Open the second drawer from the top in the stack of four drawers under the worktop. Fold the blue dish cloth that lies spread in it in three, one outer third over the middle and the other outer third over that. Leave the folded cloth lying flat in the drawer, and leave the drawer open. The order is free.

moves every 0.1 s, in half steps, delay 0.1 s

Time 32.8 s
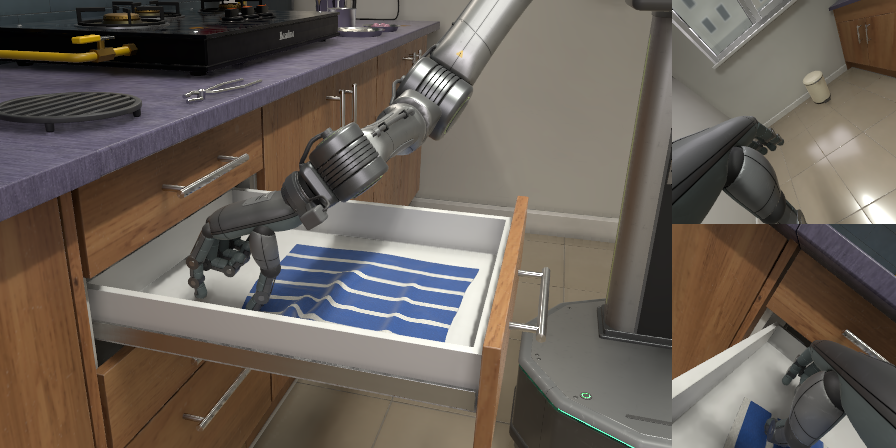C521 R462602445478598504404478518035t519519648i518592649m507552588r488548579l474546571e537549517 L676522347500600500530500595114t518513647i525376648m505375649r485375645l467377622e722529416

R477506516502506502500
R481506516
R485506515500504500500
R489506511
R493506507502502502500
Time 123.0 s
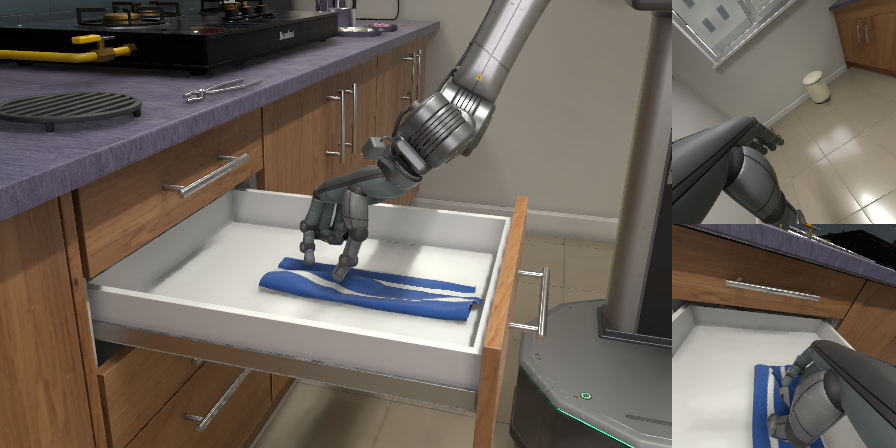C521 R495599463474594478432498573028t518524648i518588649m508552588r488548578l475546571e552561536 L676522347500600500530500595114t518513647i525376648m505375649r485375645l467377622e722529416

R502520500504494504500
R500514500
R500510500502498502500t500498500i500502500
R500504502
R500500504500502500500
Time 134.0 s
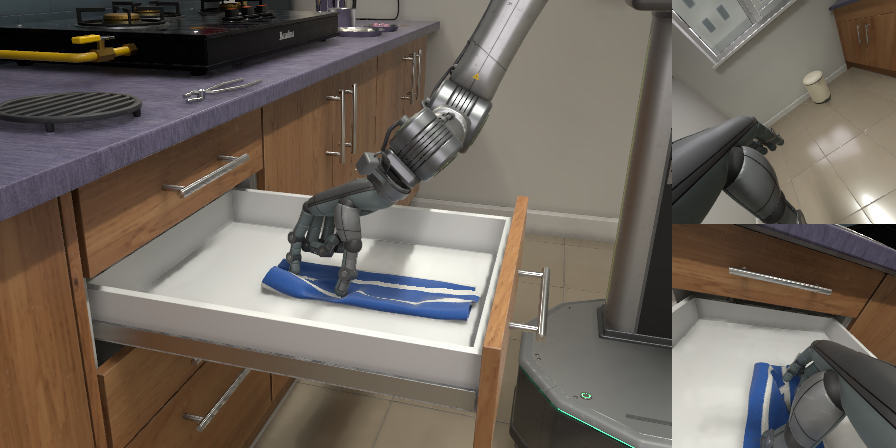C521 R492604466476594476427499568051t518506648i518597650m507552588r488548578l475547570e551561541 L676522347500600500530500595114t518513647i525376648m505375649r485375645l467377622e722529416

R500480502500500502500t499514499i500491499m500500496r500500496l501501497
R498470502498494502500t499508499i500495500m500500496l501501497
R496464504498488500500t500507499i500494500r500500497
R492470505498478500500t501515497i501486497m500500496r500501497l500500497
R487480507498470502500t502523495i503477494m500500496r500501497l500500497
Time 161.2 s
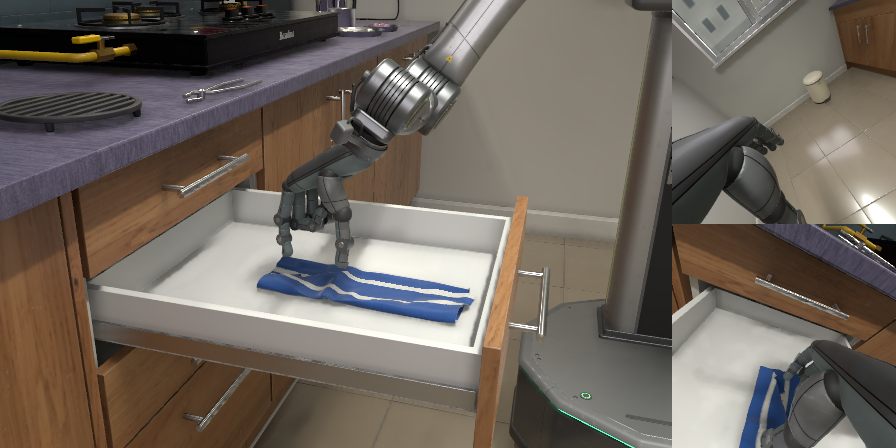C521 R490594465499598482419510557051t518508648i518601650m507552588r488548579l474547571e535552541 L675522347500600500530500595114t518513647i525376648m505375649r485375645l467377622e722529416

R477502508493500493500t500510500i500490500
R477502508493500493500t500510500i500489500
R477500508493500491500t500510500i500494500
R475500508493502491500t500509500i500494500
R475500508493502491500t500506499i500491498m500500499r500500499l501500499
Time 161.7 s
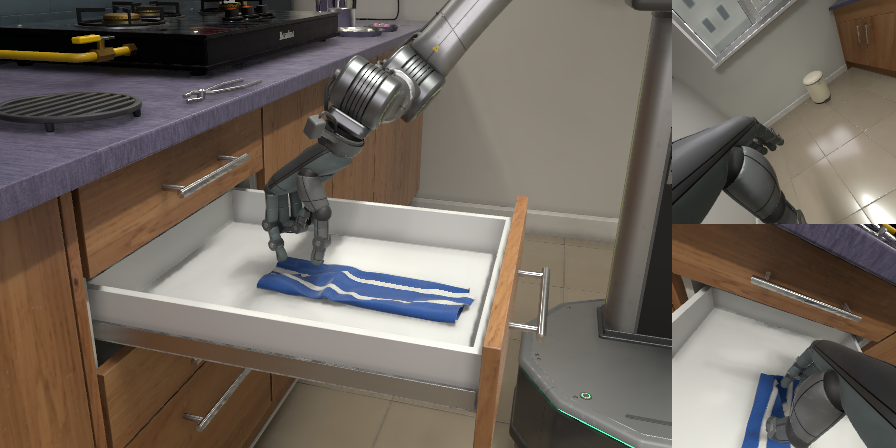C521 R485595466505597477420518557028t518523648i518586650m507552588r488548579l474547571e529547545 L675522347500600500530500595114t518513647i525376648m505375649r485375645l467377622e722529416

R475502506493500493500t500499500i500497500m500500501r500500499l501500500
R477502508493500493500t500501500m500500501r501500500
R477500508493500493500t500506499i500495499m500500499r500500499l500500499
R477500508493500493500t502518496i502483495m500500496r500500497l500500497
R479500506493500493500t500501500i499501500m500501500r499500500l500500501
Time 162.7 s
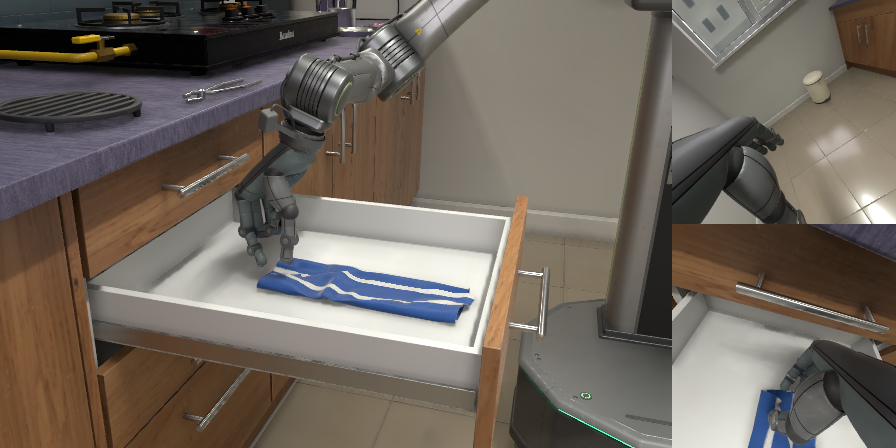C521 R476597468514594468423531555019t518530648i518581649m508552589r488548578l474547571e521539550 L675522347500600500530500595114t518513647i525376648m505375649r485375645l467377622e722529416

hold
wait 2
R498502494498498498500
R495508490
R491510485498496498500
R491510485498496498500
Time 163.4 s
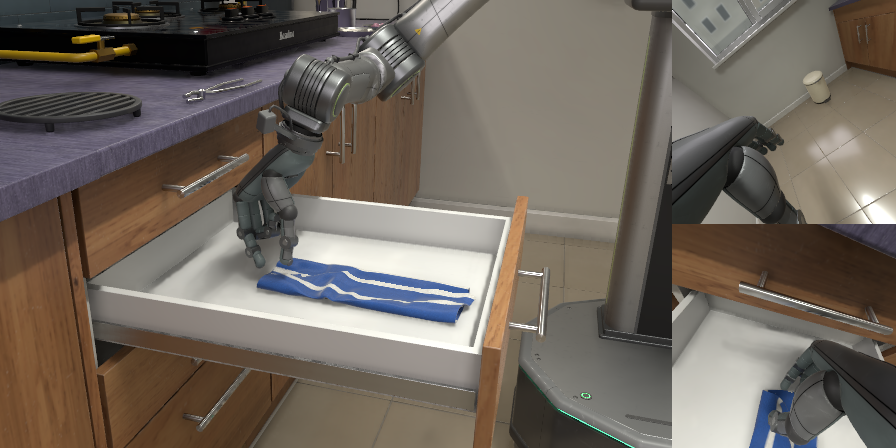C521 R475597467516593468422532554020t518529648i518582649m508552589r488548578l474547571e521539549 L675522347500600500530500595114t518513647i525376648m505375649r485375645l467377622e722529416

R491510483496496498500
R493510485
R497506490498498498500
R503502492
R506500495498500498500
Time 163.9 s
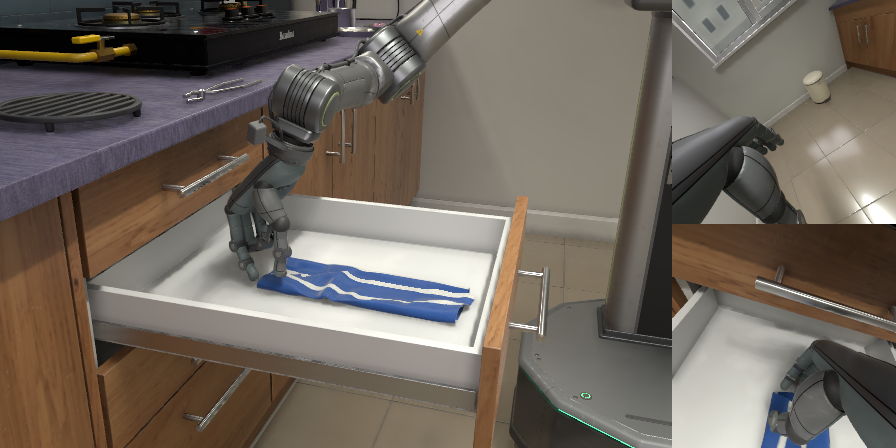C521 R473600463518593467422534552020t518529648i518582649m508552589r488548578l474547571e521539546 L675522347500600500530500595114t518513647i525376648m505375649r485375645l467377622e722529416

R510500497
R510500497498500498500
R510500497
R512500495498500498500
R512498495498500498500
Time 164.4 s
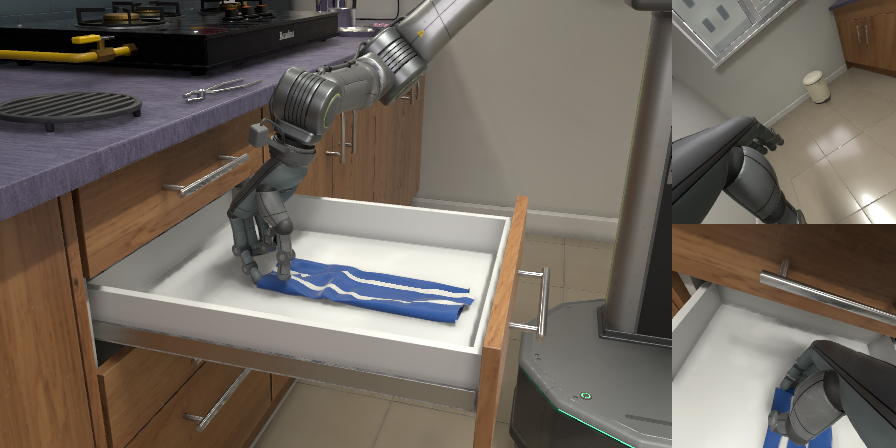C521 R475601462520592466422536551020t518529648i518582649m508552589r488548578l474547571e522540545 L675522347500600500530500595114t518513647i525376648m505375649r485375645l467377622e722529416

R512498497498500498500
R512496497498500498500
R512496497498500498500
R512496497498500498500
R512496499
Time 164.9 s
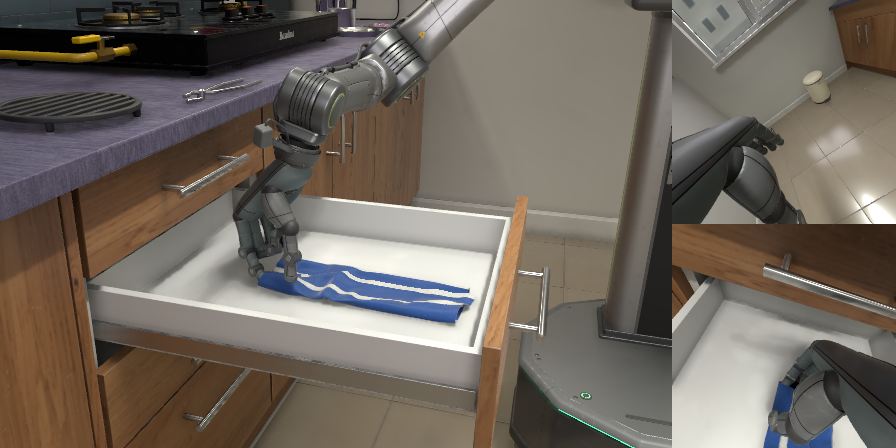C521 R478601461522591465423538551020t518529648i518582649m508552589r488548578l474547571e522540545 L675522347500600500530500595114t518513647i525376648m505375649r485375645l467377622e722529416

R510496499
hold
hold
hold
R504496500498500498500
R508494501
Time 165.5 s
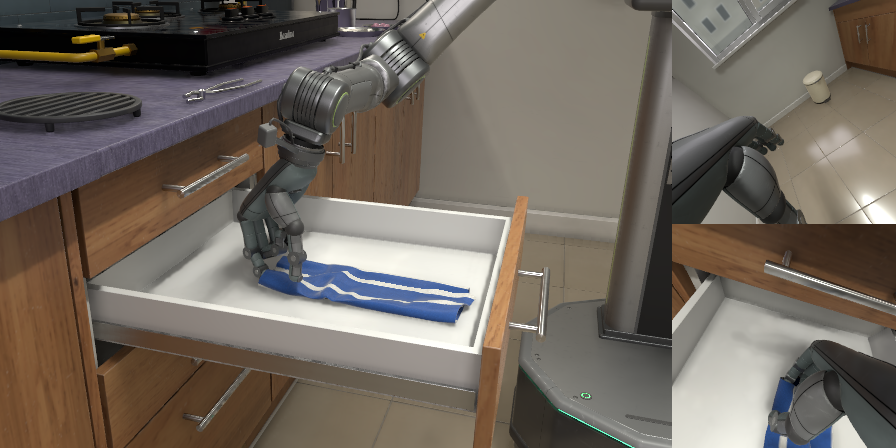C521 R479601460522591464423539551020t518529648i518582649m508552589r488548578l474547571e523541545 L675522347500600500530500595114t518513647i525376648m505375649r485375645l467377622e722529416

R510494499496500496500
R512492499496500494500
R512490499496500494500
R514486499496500494500
R512482499496500496500
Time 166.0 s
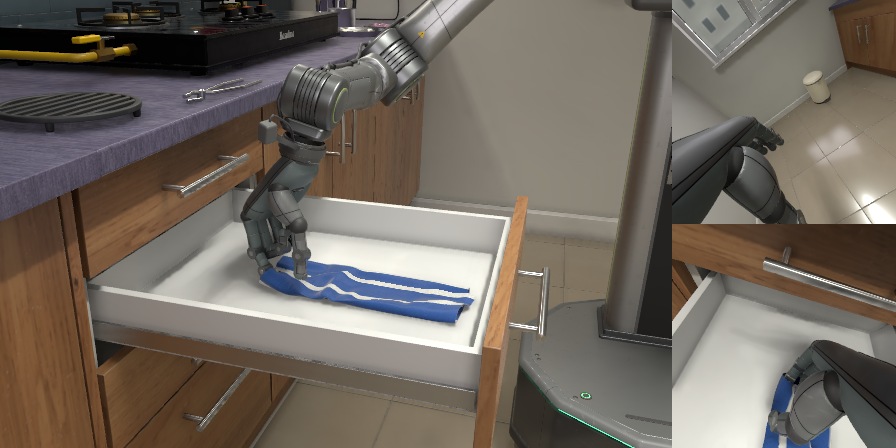C521 R481600460526589462425543550020t518529648i518582649m508552589r488548578l474547571e522540546 L675522347500600500530500595114t518513647i525376648m505375649r485375645l467377622e722529416

R512478499496500496500
R510476501
R510474501498498498500
R510474501498498498500
R510474501498498498500
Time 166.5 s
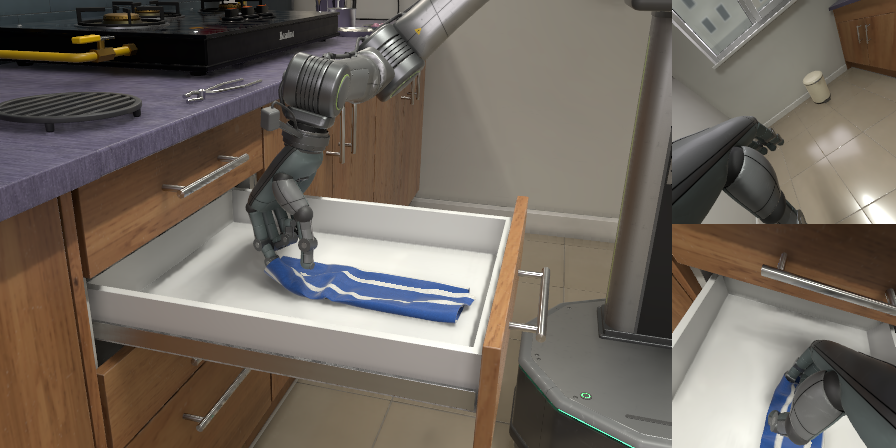C521 R484596459528588461426546549020t518529648i518582649m508552589r488548578l474547571e520538548 L675522347500600500530500595114t518513647i525376648m505375649r485375645l467377622e722529416

R508478501
R506482500500498500500
R504488500500498500500
hold
hold
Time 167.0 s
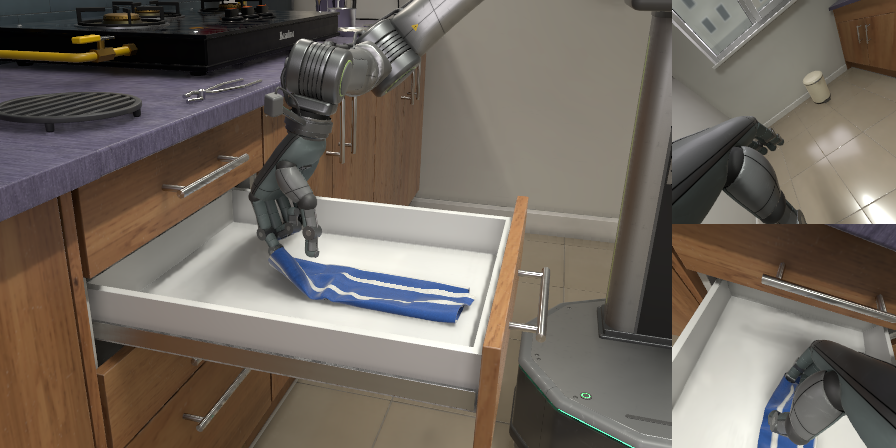C521 R485592459529587461426547548020t518529648i518582649m508552589r488548578l474547571e519537549 L675522347500600500530500595114t518513647i525376648m505375649r485375645l467377622e722529416

hold
R502502502
R502506506
R501512508
R501516510
R503516512
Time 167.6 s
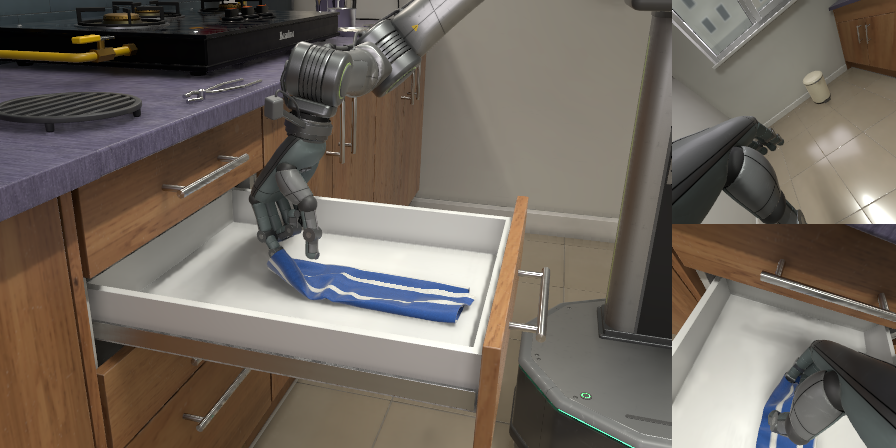C521 R485593460530587461425547547020t518529648i518582649m508552589r488548578l474547571e519537550 L675522347500600500530500595114t518513647i525376648m505375649r485375645l467377622e722529416

R505514514
R507508515
R511504513
R513498511
R515494511
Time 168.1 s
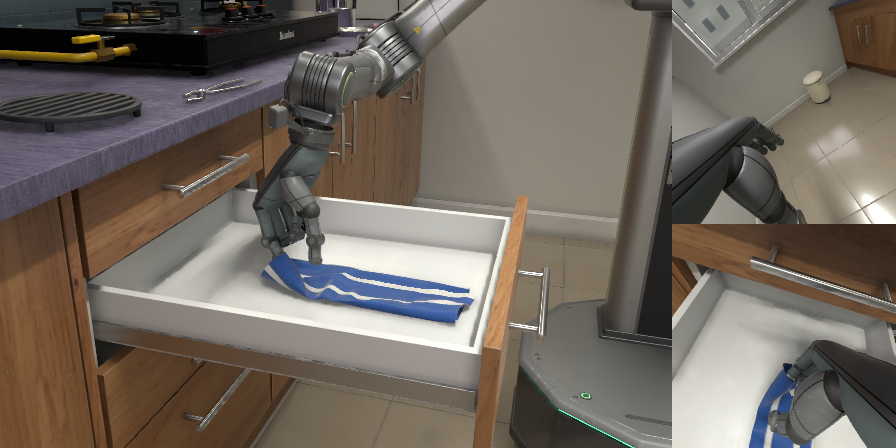C521 R486596463530587461425547547020t518529648i518582649m508552589r488548578l474547571e521538552 L675522347500600500530500595114t518513647i525376648m505375649r485375645l467377622e722529416

R513488509
R511482507
R510478503
R508476503
R506478500
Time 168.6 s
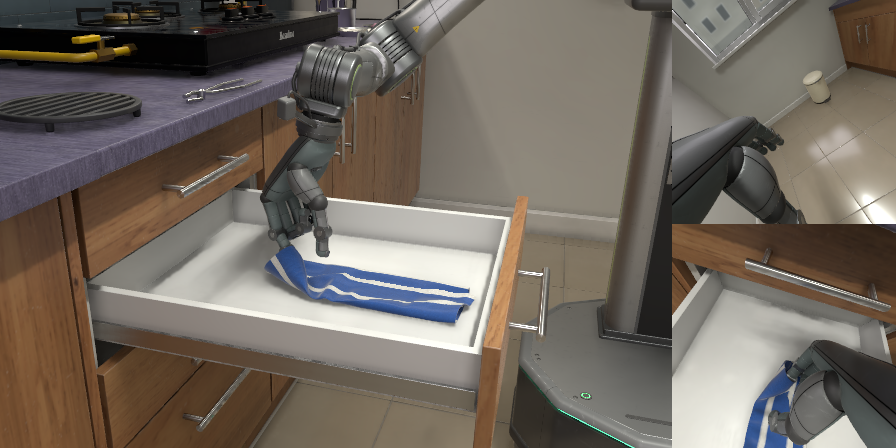C521 R489594464529587461425547548020t518529648i518582649m508552589r488548578l474547571e520538555 L675522347500600500530500595114t518513647i525376648m505375649r485375645l467377622e722529416

R506480500
hold
hold
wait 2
R500496502i500499500
Rt500504500i500495500
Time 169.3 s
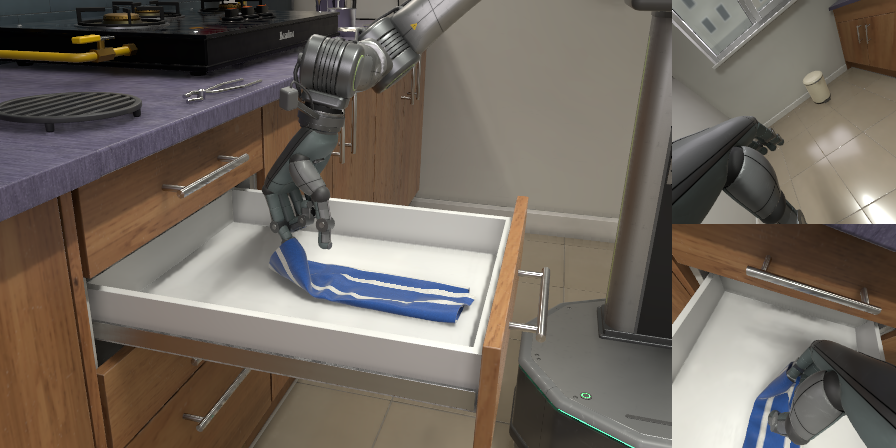C521 R489591464530587461426547547020t518529648i518582649m508552589r488548578l474547571e519536555 L675522347500600500530500595114t518513647i525376648m505375649r485375645l467377622e722529416

R498498504t500505500
R498500504i500494500
R498502504t500504500i500494500
R498500504t499503500i500494500
R496500506t500503500i501494500
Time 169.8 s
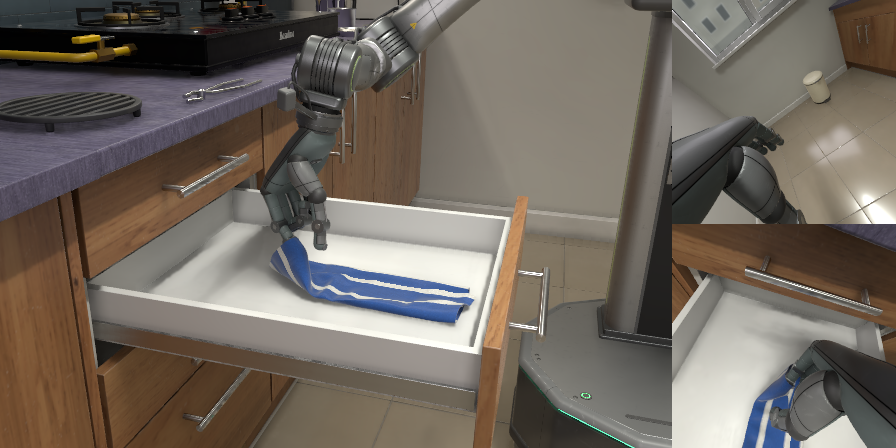C521 R489591465530587461425547547011t518535648i518575650m508552589r488548578l474547571e519536556 L675522347500600500530500595114t518513647i525376648m505375649r485375645l467377622e722529416

R496500506t500504500i501494500
R496502506t500504500i501494500
Rt500504500i500494500
R498500504t500504500i501494500
R498500504t500504500i501494499
